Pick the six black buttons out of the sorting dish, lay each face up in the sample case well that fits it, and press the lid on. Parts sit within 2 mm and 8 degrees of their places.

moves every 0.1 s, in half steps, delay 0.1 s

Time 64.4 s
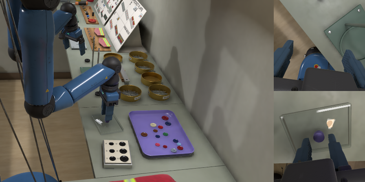C529 R497700555500600500541500409034e441654499 L445681671514597522585500447094e398654595

R504520501
R500518500
R498516499
R500512500
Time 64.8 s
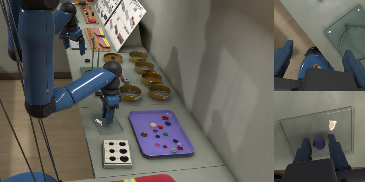C529 R497705556500600500540500408034e442654499 L445681671514597522585500447094e398654595

R500506500
R500502500
hold
R500500500500500500466
hold
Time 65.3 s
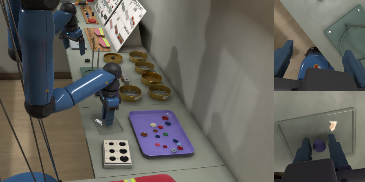C529 R497706556500600500540500408034e441654499 L445681671514597522585500447094e398654595

hold
hold
hold
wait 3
R498490499
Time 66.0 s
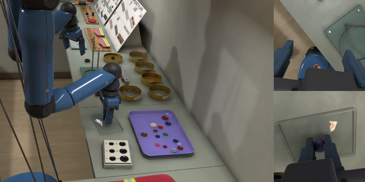C529 R497706556500600500540500408020e441654499 L445681671514597522585500447094e398654595

R498480499
R501464498
R502450494500502500500
R506456475500506500500
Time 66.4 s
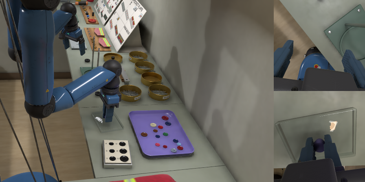C529 R497701555500600500540500408020e442654499 L445681671514597522585500447094e398654595

R511472456500508500500
R514488446500510500500
R513496443500512500500
R514498442500512500500
